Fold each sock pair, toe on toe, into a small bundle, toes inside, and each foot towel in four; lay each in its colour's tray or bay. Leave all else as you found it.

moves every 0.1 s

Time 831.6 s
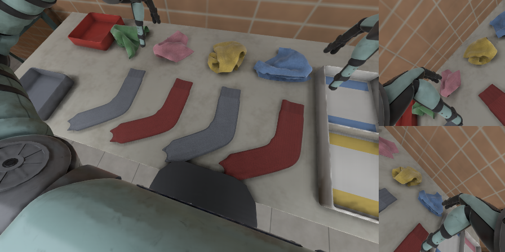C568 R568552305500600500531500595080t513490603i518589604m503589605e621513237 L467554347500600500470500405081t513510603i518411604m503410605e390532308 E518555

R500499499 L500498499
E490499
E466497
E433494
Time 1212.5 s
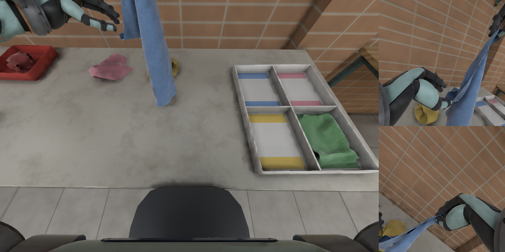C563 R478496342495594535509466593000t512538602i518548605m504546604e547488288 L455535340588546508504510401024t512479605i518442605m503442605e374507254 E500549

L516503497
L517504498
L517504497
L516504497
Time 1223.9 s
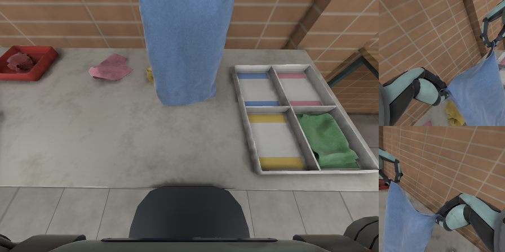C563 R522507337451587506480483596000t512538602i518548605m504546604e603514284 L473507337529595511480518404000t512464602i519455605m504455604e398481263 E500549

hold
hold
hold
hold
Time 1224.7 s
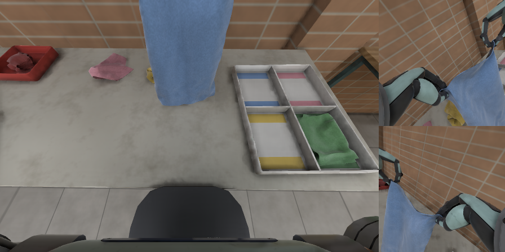C563 R522507337451587506480483596000t512538602i518548605m504546604e603514284 L473507337529595511480518404000t512464602i519455605m504455604e398481263 E500549

hold
hold
hold
hold
hold
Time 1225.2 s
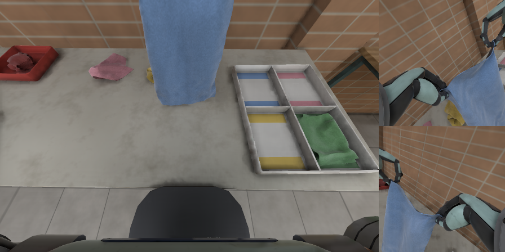C563 R522507337451587506480483596000t512538602i518548605m504546604e603514284 L473507337529595511480518404000t512464602i519455605m504455604e398481263 E500549

R502499508501500499500 L501498507501501501500
R504499516503500498500 L503498516502501502500e507507518
R505500520503500498500 L504499521503500502500e508510522
R505499520503500498500 L504500522503500501500e508509520
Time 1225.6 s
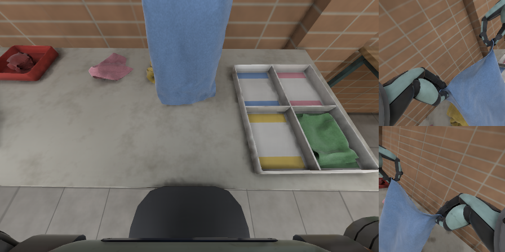C563 R523507344453588508480481596000t512538602i518548605m504546604e601516286 L475507343527595513478520404000t512464602i519455605m504455604e400483269 E500549

R505498518503500498500 L504499520503500501500e509506517
R504498517503500498500 L503499518503500501500
R505499518504500498500 L503500517504501501500
R505500519504500498500 L503501518504501502500
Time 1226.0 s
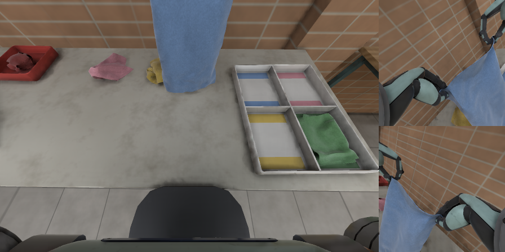C563 R526507353456589512479477595000t512538602i518548605m504546604e598517289 L476508353525595517477523405000t512464602i519455605m504455604e404486275 E500549

R505501519503500498500 L503500520503500502500
R504501518503500498500 L504500518503500501500
R503504510 L502504509
R500507501501499500500 L500507500
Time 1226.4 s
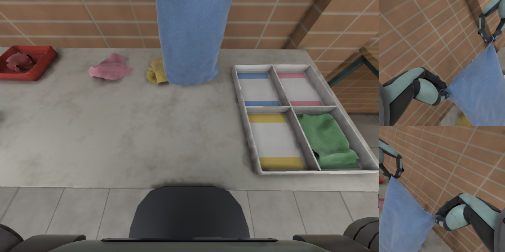C563 R528509360458590514478474594000t512538602i518548605m504546604e596519291 L478509360524595520476526406000t512464602i519455605m504455604e408487279 E500549

R499508496 L500508497
R499508496 L500508497500501500500
R500509498 L500509498
R500510499 L500510498
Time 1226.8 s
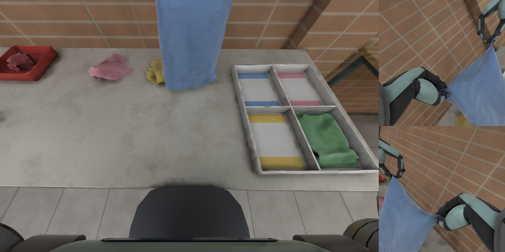C563 R528513360458590515477474594000t512538602i518548605m504546604e598522291 L478514360524595520475526407000t512464602i519455605m504455604e407488280 E500549

R499511498500499500500 L500510497
R500510497 L499509496500501500500
R499511492498499499500 L498510491499502501500e497501499
R498512486497498499500 L498511487497502501500
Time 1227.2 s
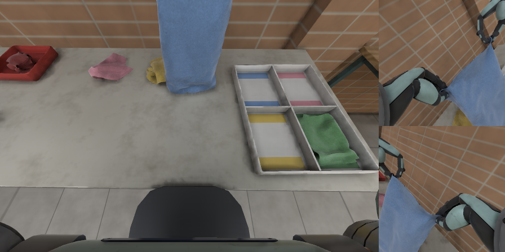C563 R527519358458590513476475594000t512538602i518548605m504546604e600524289 L477519358523595519474525407000t512464602i519455605m504455604e405489279 E500549

R499512483497497499500 L500510485496502501500
R500511483496497499500 L501511485496502501500
R501511484496498499500 L501512484496502501500
R501512484496498499500 L501512482496503501500
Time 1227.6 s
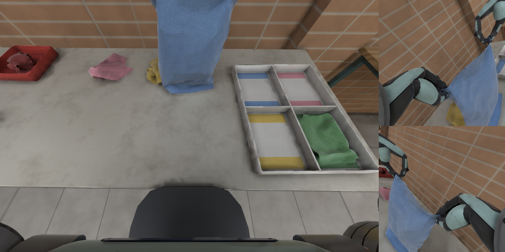C563 R527525351459591507472480594000t512538602i518548605m504546604e604526287 L477525352522597513471520406000t512464602i519455605m504455604e402489278 E500549

R500513482496497499500 L500513480497503501500
R500515480496497498500 L499514478497503501500
R500515479497497498500 L500515478497503501500
R499515478497496499500 L500516480496503501500
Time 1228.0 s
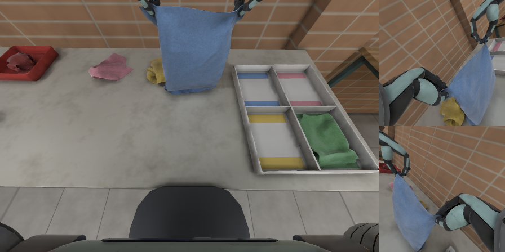C563 R527531344461592501468485594000t512538602i518548605m504546604e608528284 L478531344522597509467516407000t512464602i519455605m504455604e398491275 E500549

R499516479497496499500 L499516480496503501500
R499516480496497499500 L499515479497504501500
R499516480496497499500 L499515480497504502500
R499516479497496498500 L500515480497503502500e498500498
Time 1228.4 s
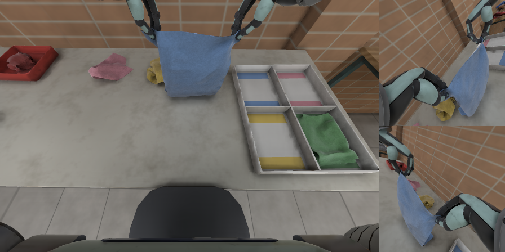C563 R527540334462592494463490592000t512538602i518548605m504546604e612530280 L477539334520598502461510408000t512464602i519455605m504455604e395492274 E500549

R500515480497496498500 L501515479496503501500
R500515480497497499500 L501515478496503501500
R500514481497497499500 L500515479497503501500i498510496
R499512482497496498500 L500514481497504502500
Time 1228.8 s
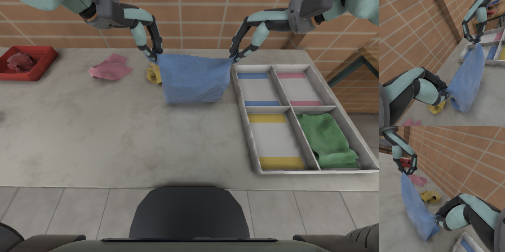C563 R527548325464593489458495591000t512538602i518548605m504546604e615532276 L477547325518598497457505410000t512464602i519455605m504455604e393493273 E500549

R499512483497496498500 L500514483497504502500
R500512483497496499500 L500514484497504501500t503486494
R500512482497496499500 L500514483497504501500
R500513482497496498500 L500514483497504502500
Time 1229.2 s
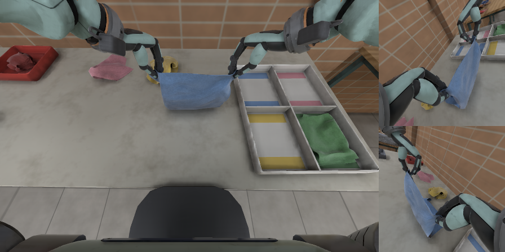C563 R527554318467593483453499588000t512538602i518548605m504546604e617533274 L477554318515598492451500413000t511464603i518455605m504455604e392494273 E500549

R500514482497496498500 L500515484497504502500
R500514483497496498500 L500516484497504501500
R499513483497496498500 L500515484497504501500
R499513483497496499500 L501513485498504502500
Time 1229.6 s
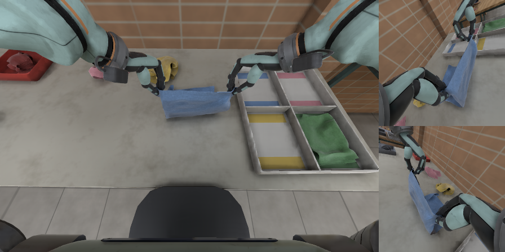C563 R527561310471593477448505585000t512538602i518548605m504546604e619535272 L477561311512598487446495416000t511464603i518455605m504455604e391496274 E500549

R500513484497496499500 L501513484498503502500
R500512485498497498500 L501511484497503501500e503500503
R500507490499498499500 L500506489
hold
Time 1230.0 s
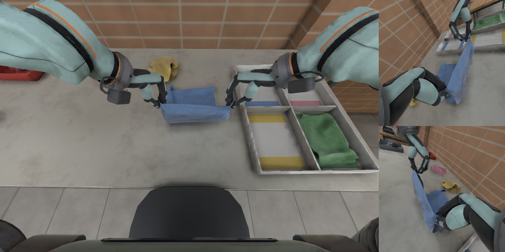C563 R527566305474593473444508582000t512538602i518548605m504546604e620536270 L477566305510598483443492418000t511464603i518455605m504455604e392496275 E500549

R499499499
hold
hold
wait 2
R499499499 L499499499
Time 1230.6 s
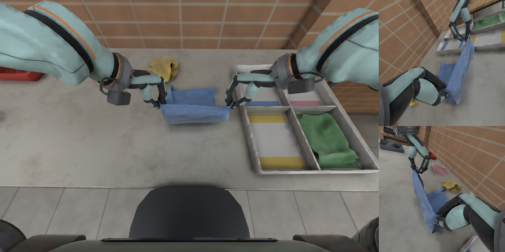C563 R527566305474592473444508582000t512538602i518548605m504546604e620536270 L477566305510598483443492418000t511464603i518455605m504455604e392496275 E500549

hold
R499498499
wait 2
R500499499
R501499500 L500499500 B499501500
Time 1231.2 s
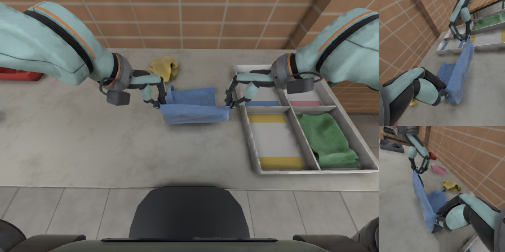C563 R526566305474592473444508582000t512538602i518548605m504546604e620536271 L477566305510598483443492418000t511464603i518455605m504455604e392497275 E500549

R502498502 L501499502 B497502500
R502498503 L502498503 B496503500
R503498504 L504498504 B495504500
R504498506 L505499506 B493505500
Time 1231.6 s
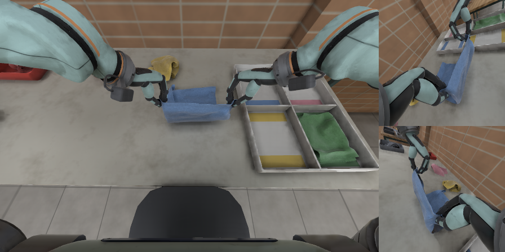C563 R528566306474592473444508582000t512538602i518548605m504546604e620536270 L478566307510598483443492418000t511464603i518455605m504455604e393496276 E500549

R505499508 L505499507 B491505500
R506499508 L505498508 B490506500
R507498509 L507498509 B489507500
R507498510 L507499511 B488508500
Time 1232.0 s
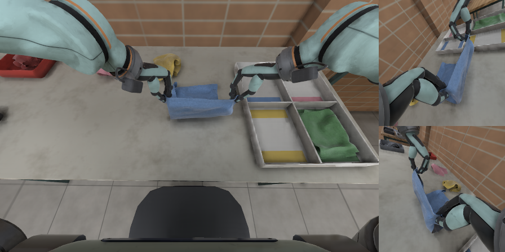C563 R531566311473592472444508582000t512538602i518548605m504546604e620537269 L481566311510598483443491418000t511464603i518455605m504455604e396496279 E500549

R507499511 L507499512 B488508500
R507498512 L507498511 B488508500
R508498512 L509499512 B487508500
R509499511 L508499512 B487509500
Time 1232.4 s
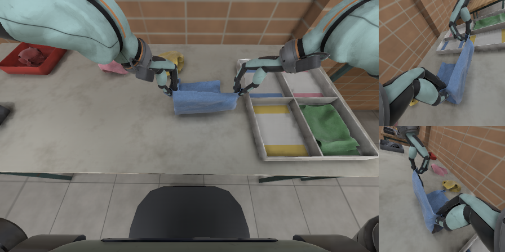C563 R534566316473592472444508582000t512538602i518548605m504546604e620538269 L485567317510598483443491418000t511464603i518455605m504455604e401497283 E500549

R509499511 L508498511 B487509500
R507498511 L507498510 B487508500
R506498511 L507498510 B488507500
R507499510 L507499510 B489507500
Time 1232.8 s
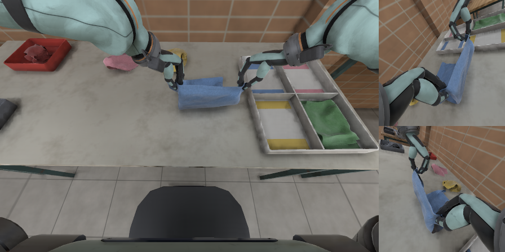C563 R538566322473592472444508582000t512538602i518548605m504546604e620539270 L489566322510598483443491418000t511464603i518455605m504455604e405497287 E500549

R507499509 L506499509 B490507500
R505499508 L505499508 B491506500
R504498506 L504499506 B493505500
R504498504 L504498505 B494504500
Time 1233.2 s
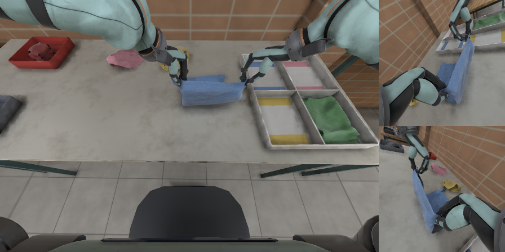C563 R540566325474592472444508582000t512538602i518548605m504546604e620539270 L491567326510598483443491418000t511464603i518455605m504455604e408498289 E500549

R502499503 L503498503 B495503499
R501499502 L501499501
L500499500
hold
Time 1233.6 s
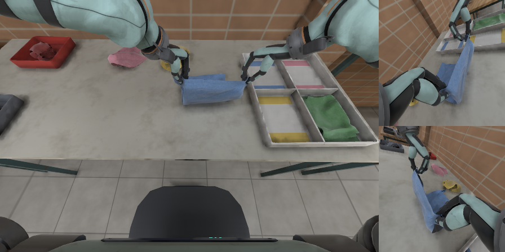C563 R542566327474592473444508582000t512538602i518548605m504546604e620539271 L492566328510598483443492418000t511464603i518455605m504455604e409499290 E500549

hold
hold
hold
hold
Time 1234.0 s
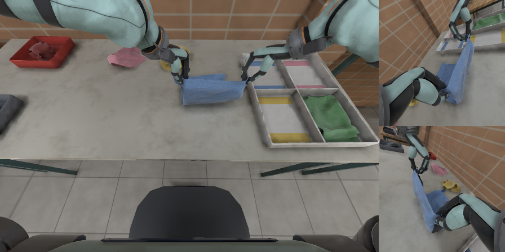C563 R541566327474592473444508582000t512538602i518548605m504546604e620539270 L492566327510598483443492418000t511464603i518455605m504455604e409499289 E500549

hold
R500504491501498499500 L499504490500502500500
R501509482503495499500 L498509481501505499500
R499510478503494499500 L498509477501505499500
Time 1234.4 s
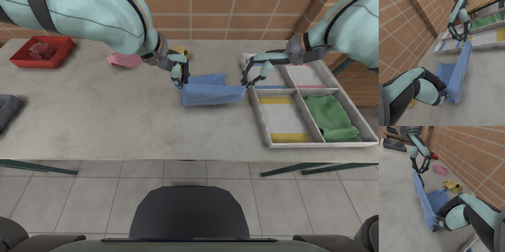C563 R542568324475593473442507581000t512538602i518548605m504546604e621540267 L492568324510598483441492420000t511464603i518455605m504455604e407499289 E500549

R498509478503494498500 L499509477501505499500
R498509478503494498500 L499509477501505499500
R498510478503494499500 L499510477501505499500
R499514481503495499500 L500515479501505499500
